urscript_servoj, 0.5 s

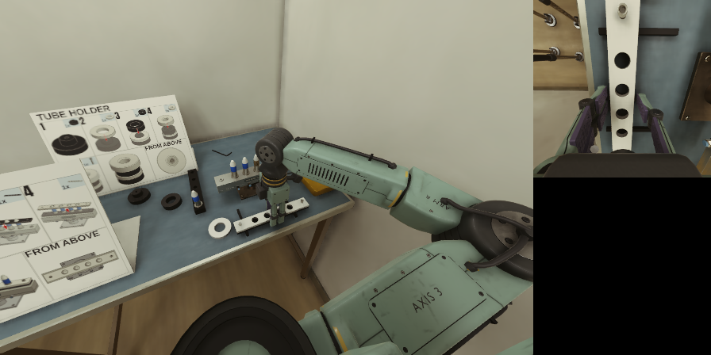R joints 90 103 -79 130 107 -90 -56, 554 -135 27, 0 0 -100, 99 13 0, 48. Torso joints 618. Base. Head -16 43. Camera 236 -23 493, 70 -20 -68, -28 -96 0
servoj([1.5640, 1.7902, -1.3767, 2.2714, 1.8612, -1.5752, -0.9727])
rq_move(154)
set_torso([0.618])
set_base([0.000, 0.000, 0.0000])
set_head([-0.2813, 0.7493])

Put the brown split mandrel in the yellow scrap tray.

servoj([1.5671, 1.8006, -1.3051, 2.2450, 1.9126, -1.6169, -1.0272])
